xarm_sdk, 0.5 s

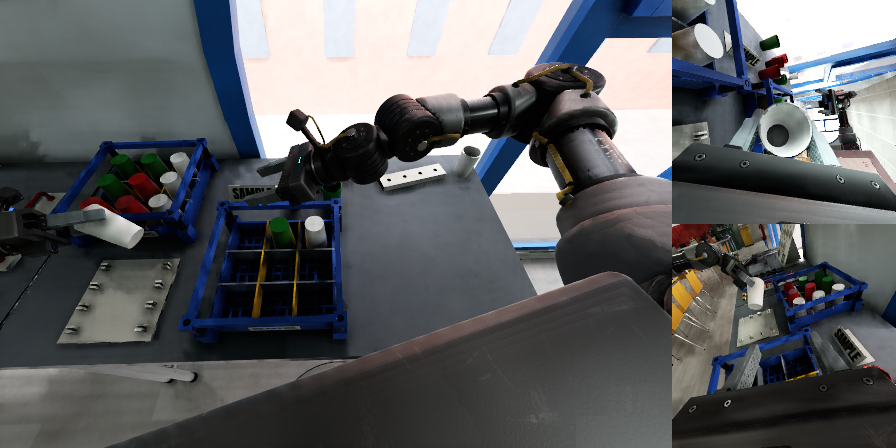R 492 18 1097, 34 84 -41, 92 -39 -2, 68. L 538 325 1049, 16 -96 -23, -42 -28 86, 56. Base. Head -17 54. Camera 120 -22 1449, 56 -17 -81, -29 -96 0
right.set_servo_cartesian([491.7, 17.9, 1097.3, -177.1, -65.5, 64.7])
right.set_gripper_position(529)
left.set_servo_cartesian([538.2, 325.3, 1048.6, 104.9, -26.5, 2.6])
left.set_gripper_position(436)
base.move(0.0, 0.0, 0.0)
head.move(-17.1, 54.4)

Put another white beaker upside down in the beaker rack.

right.set_servo_cartesian([496.3, 41.9, 1140.4, -180.0, -85.8, 70.0])
left.set_servo_cartesian([533.0, 180.0, 1087.1, 79.5, 3.1, 17.4])
left.set_gripper_position(359)
base.move(-0.1, 0.0, 0.0)
